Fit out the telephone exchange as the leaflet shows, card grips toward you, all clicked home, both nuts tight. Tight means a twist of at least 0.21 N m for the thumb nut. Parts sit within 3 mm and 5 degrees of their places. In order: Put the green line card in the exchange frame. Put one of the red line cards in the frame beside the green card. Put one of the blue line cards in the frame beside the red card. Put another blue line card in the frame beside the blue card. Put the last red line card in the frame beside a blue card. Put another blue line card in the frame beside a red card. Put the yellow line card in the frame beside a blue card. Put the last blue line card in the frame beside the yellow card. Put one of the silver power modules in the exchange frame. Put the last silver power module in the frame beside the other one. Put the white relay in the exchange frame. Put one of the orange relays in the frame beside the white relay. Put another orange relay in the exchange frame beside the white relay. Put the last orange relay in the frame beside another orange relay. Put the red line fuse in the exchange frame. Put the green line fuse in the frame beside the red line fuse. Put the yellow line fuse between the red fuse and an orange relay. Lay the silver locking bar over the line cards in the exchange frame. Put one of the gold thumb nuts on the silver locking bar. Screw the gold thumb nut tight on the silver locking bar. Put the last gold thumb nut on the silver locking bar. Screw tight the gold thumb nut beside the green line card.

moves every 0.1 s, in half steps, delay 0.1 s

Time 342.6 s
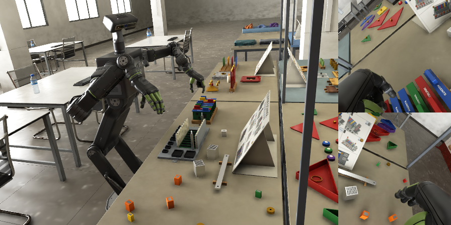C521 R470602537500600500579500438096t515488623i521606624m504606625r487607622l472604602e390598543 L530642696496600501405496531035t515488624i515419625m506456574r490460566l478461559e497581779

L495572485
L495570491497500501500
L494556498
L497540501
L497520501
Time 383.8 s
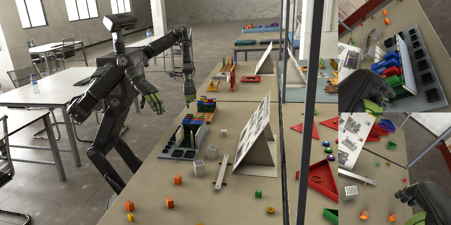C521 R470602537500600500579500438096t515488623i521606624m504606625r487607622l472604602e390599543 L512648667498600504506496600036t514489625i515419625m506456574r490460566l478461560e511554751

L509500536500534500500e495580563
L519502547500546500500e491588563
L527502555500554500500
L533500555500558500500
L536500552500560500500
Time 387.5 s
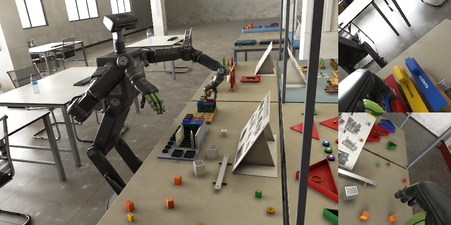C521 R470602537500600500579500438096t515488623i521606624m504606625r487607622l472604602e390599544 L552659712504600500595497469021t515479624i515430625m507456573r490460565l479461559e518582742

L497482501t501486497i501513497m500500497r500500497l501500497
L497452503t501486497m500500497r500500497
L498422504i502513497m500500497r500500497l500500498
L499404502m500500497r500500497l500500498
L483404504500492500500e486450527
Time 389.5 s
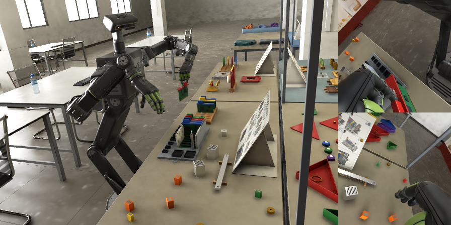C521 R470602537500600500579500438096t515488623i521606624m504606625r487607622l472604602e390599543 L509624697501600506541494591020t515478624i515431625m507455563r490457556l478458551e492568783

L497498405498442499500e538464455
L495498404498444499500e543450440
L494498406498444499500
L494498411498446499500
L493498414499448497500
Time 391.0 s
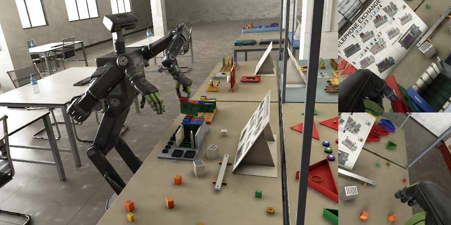C521 R470602537500600500579500438096t515488623i521606624m504606625r487607622l472604602e390599543 L506625621493600502409493541020t515478624i515431625m507455563r490457556l478458551e509546699

L495532461498474499500e500552439
L498538490e511554474
L500530504e512544492
L500516504e510532498
L498504504
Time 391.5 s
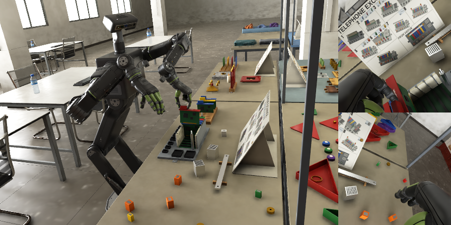C521 R470602537500600500579500438096t515488623i521606624m504606625r487607622l472604602e390598543 L506633616493600501405493530020t515478624i515431625m507455563r490457556l478458551e511558692

hold
hold
hold
L501498503502500501500
L501502503e503516497
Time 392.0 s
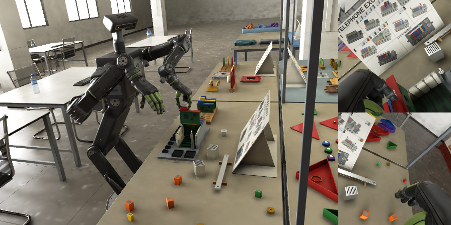C521 R470602537500600500579500438096t515488623i521606624m504606625r487607622l472604602e390598543 L506633616493600501405493531020t515478624i515431625m507455563r490457556l478458551e511559692

L499508502e507528499
L499514502e507530499
L499516502500500500500e507532499
L499512502e505526498
L498506504
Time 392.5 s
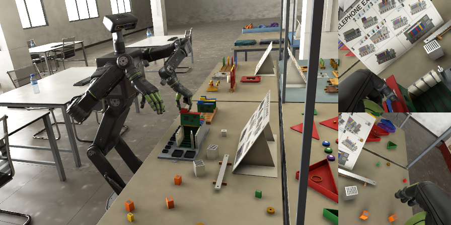C521 R470602537500600500579500438096t515488623i521606624m504606625r487607622l472604602e390598543 L506637616492600502405492531020t515478624i515431625m507455563r490457556l478458551e513566692

R498498504
Lt500487498i502514497
hold
L499498502
L502498501499500502500
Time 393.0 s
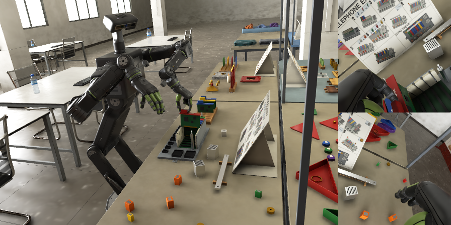C521 R470602537500600500579500438096t515488623i521606624m504606625r487607622l472604602e390599543 L506638616493600502405492530021t514479624i515431626m507455563r490457556l478458551e513567692

L504500500e504518502
L502506501500500500500e504530500
L497510503499500497500e502524496
L497506503e500514496
hold
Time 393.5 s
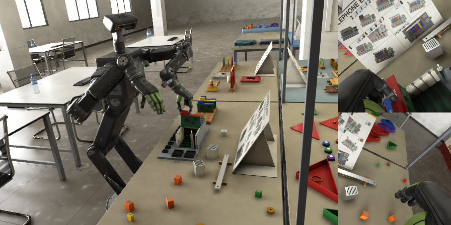C521 R470602537500600500579500438096t515488623i521606624m504606625r487607622l472604602e390599543 L507639615493600501405493530021t514479624i515431626m507455563r490457556l478458551e514571692

hold
hold
L498508506498500499500
L497522507497498497500
L495536507496498494500e502536496
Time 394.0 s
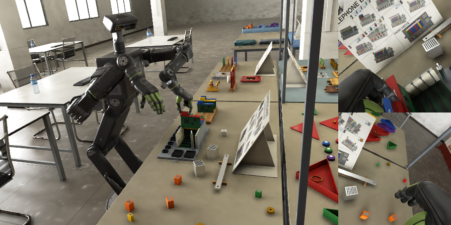C521 R470602537500600500579500438096t515488623i521606624m504606625r487607622l472604602e390599543 L506643616494600500405495530021t514479625i515431626m507455563r490457556l478458551e514573693

L494544504496500494500e500552494
L496548505e498548495
L498544504e497552497
L501538503e497554501
L503536503
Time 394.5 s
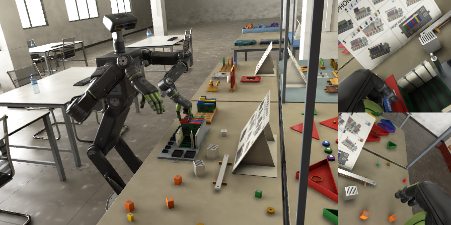C521 R470602537500600500579500438096t515488623i521606624m504606625r487607622l472604602e390599544 L505653616496600498405497530022t514481625i515433625m507455563r490457556l478458551e514586693

L505536504t502485497i501509498
L503528503
L503518503
hold
Li502510498
hold
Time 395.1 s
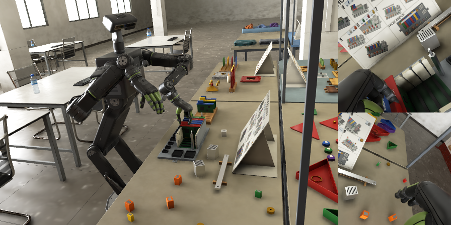C521 R470602537500600500579500438096t515488623i521606624m504606625r487607622l472604602e390598543 L506657616497600498405498530023t514483624i516435624m507455563r490457556l478458551e514589693

Lt501487498i501507498
L500508504503500503500t500496500i500502500
L500502504t500501500i500499500
L500498504t500503500i500497500
L500492504t500504499i500494500
L498482504t500508500i499484501m500501505r500502504l501502503
L500470506t500505500m500501506r500501504l500501503
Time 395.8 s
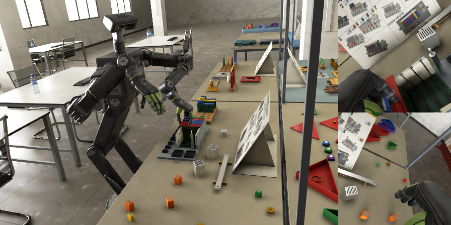C521 R470602537500600500579500438096t515488623i521606624m504606625r487607622l472604602e390598543 L506656616495600499405496530029t514487624i515430624m507455563r490457556l478458551e514588693

L502460520t501500500i500492500m500500506r500502507l501502505
L509456541t501497500m500500506l500501503
L521472569m500500505r500500503e522474561
L528494592r500500502l500500502e523482584
L530504604r500500502
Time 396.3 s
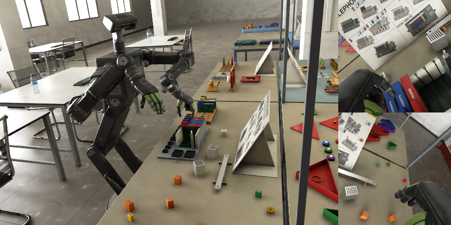C521 R470602537500600500579500438096t515488623i521606624m504606625r487607622l472604602e390599543 L509648627496600499405496530036t515488624i515419625m507456573r490459563l478460556e519582707

L530504604r500500502
L530504604l500500502
L531502602r500500501e497488605
L531500602m500500501l501500501e490484606
L531498602e479488611
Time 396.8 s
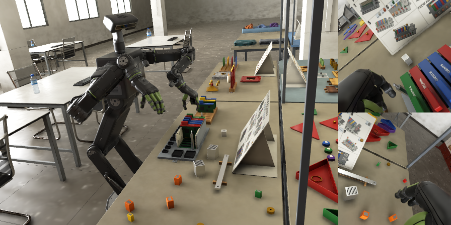C521 R470602537500600500579500438096t515488623i521606624m504606625r487607622l472604602e390599544 L518649655496600499405496530036t515488624i515419625m507456574r490459566l478460559e519580737

L530502604e469492615
L530502604l500501500
L531504602
L531502602503502499500
L531502602
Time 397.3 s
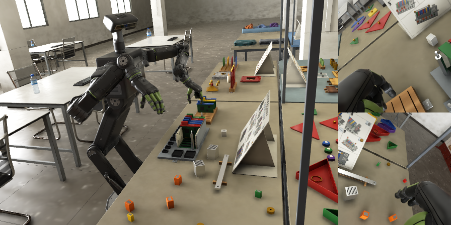C521 R470602537500600500579500438096t515488623i521606624m504606625r487607622l472604602e390599544 L527650683496600499405496530036t515488624i515419625m507456574r490460566l479461559e507580768

L529506601500500500500e427494586
L529514597
L525524584
L515538552
L505542519
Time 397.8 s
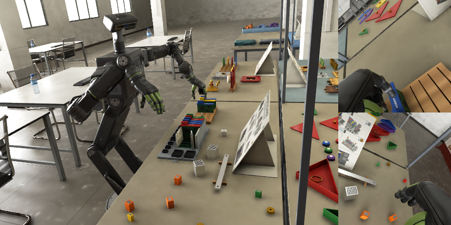C521 R470602538500600500579500438096t515488623i521606624m504606625r487607622l472604602e390599544 L534656708496600500405496531036t515488624i515419625m507456574r490460566l479461559e491581785

L499526502
L498508499
hold
hold
hold
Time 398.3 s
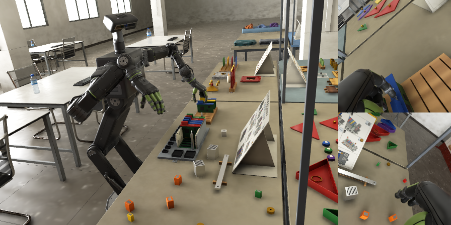C521 R470602537500600500579500438096t515488623i521606624m504606625r487607622l472604602e390599544 L534660708496600500405496531036t515488624i515419625m507456574r490460566l479461559e491582785

L499498502
Lt500488500i500512501
hold
Lt500489500i500511500
Lt500498499i500503499m500500499
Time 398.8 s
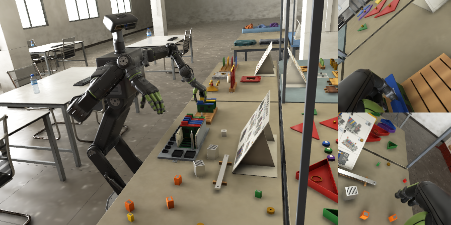C521 R470602537500600500579500438096t515488623i521606624m504606625r487607622l472604602e390599544 L534660709496600500405496531021t515479624i515429625m507456573r490460566l479461559e491582785

Lt501494498i501507498m500500497r500500498l500499498
Lt501489497i502512497r500500497l501500497
L499482502m500500497r500500497l501499497
L498452504t500488498i501512497m500500497r500500497l501499497
L497424503m500500497r500500497
L497404501t501488498m500500497r500500497l500500498
L495404487m500500497r500500497l500500498
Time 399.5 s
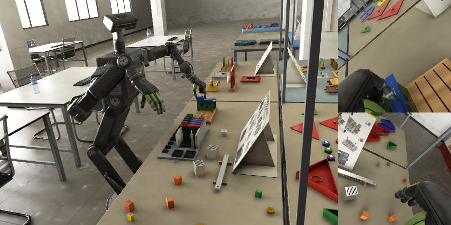C521 R470602538500600500579500438096t515488623i521606624m504606625r487607622l472604602e390599544 L534648709496600500405496531020t515478624i515430625m507456569r490460561l479460555e488579788

L489416465e520468483
L482436440m500500497r500499497l500499498e545462460
L475460420502500501500
L472474408
L468478406m500499498r499499499l500499499
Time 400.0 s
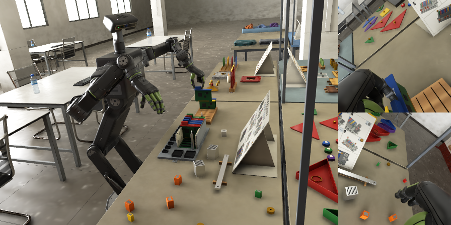C521 R470602538500600500579500438096t515488623i521606624m504606625r487607622l472604602e390599543 L530631694496600500405496531020t515478624i515430625m507456564r490459557l479459552e500570775

L468480406499500502500
L468484406e556470398
L468484406r500498499e548470392
L468484406e539476393
L468486406e530484389
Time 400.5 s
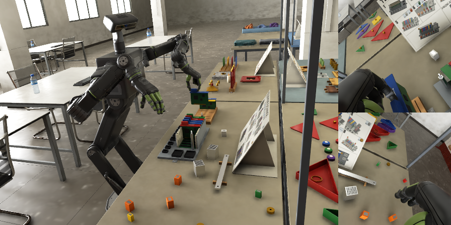C521 R470602537500600500579500438096t515488623i521606624m504606625r487607622l472604602e390599544 L522626667495600500405495530020t515478624i515430625m507455563r490457556l478458551e515563747

L465488407e521486389
L467490408499500502500e512490390
L470492407e505496391
L470494407e498500393
L470494407e490498396
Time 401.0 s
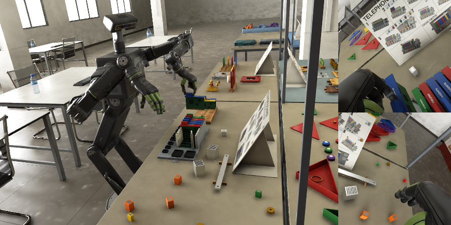C521 R470602537500600500579500438096t515488623i521606624m504606625r487607622l472604602e390599544 L513624638494600501405494530020t515478624i515430625m507455563r490457556l478458551e518561717

L470496407e482498399
L468498406
L470504411
L473516421e478538419
L481528447e487560443
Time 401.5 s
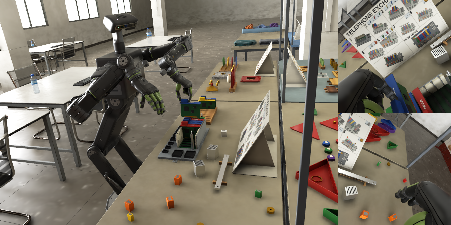C521 R470602537500600500579500438096t515488623i521606624m504606625r487607622l472604602e390599543 L506625615494600501405494530020t515478624i515430625m507455563r490457556l478458551e512564691

L490538476499500502500e498564473
L499534497e502554490
L500522504e502538496
L498510504
L497502503
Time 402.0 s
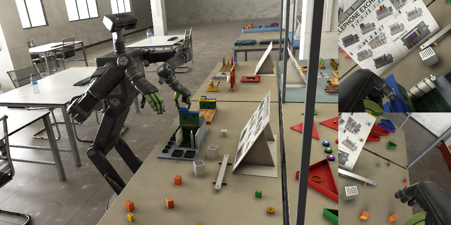C521 R470602538500600500579500438096t515488623i521606624m504606625r487607622l472604602e390599543 L504633609492600501405492530020t515478624i515430625m507455563r490457556l478458551e512576688

hold
hold
hold
L498498504501500503500
L498500504500500504500
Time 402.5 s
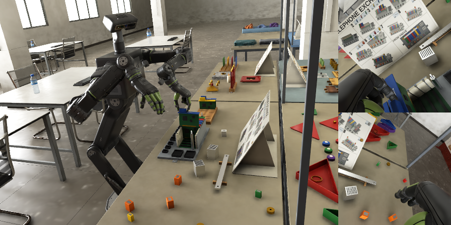C521 R470602537500600500579500438096t515488623i521606624m504606625r487607622l472604602e390599543 L504634609492600501405492530020t515478624i515430625m507455563r490457556l478458551e512576688

L499508502e499514497
L497514501e500528496
L497516503e498530495
L498512504500500500500e499520497
Le499514497
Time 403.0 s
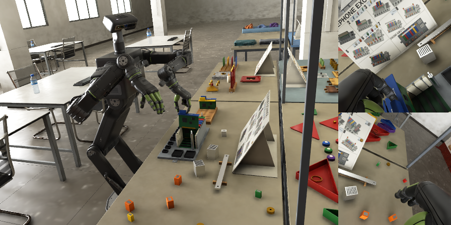C521 R470602537500600500579500438096t515488623i521606624m504606625r487607622l472604602e390599543 L504637609490600501405491530020t515478624i515430625m507455563r490457556l478458551e513582688

hold
hold
hold
L499500502
L501502503501500503500
